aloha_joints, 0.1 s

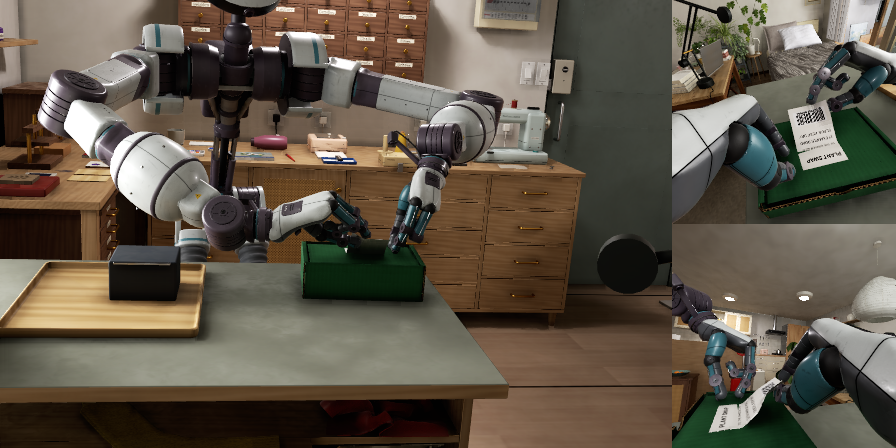R joints 113 26 -112 74 44 36 70, 841 129 983, -4 85 -52, 52 46 72, 0, tips 22 45 152, 24 72 154, 9 56 78. L joints 100 62 -79 104 74 -44 46, 779 234 951, -3 -41 -91, -99 11 -2, 3, tips 22 -41 153, 24 -74 155, 8 -55 93. Torso joints 435. Base. Camera 2190 -320 1361, -93 28 -24, 27 96 6
[1.749, 1.088, -1.384, 1.814, 1.295, -0.762, 0.797, 0.02, 0.022, -0.041, 0.153, 0.024, -0.074, 0.155, 0.008, -0.055, 0.093, 1.964, 0.462, -1.952, 1.296, 0.775, 0.620, 1.222, 0.00, 0.022, 0.045, 0.152, 0.024, 0.072, 0.154, 0.009, 0.056, 0.078, 0.435, 0.000, 0.000, 0.000]

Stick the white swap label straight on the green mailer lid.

[1.745, 1.085, -1.386, 1.811, 1.290, -0.756, 0.798, 0.02, 0.021, -0.041, 0.153, 0.023, -0.075, 0.155, 0.008, -0.055, 0.093, 1.971, 0.470, -1.947, 1.316, 0.777, 0.608, 1.221, 0.00, 0.022, 0.045, 0.152, 0.024, 0.071, 0.154, 0.009, 0.056, 0.078, 0.435, 0.000, 0.000, 0.000]
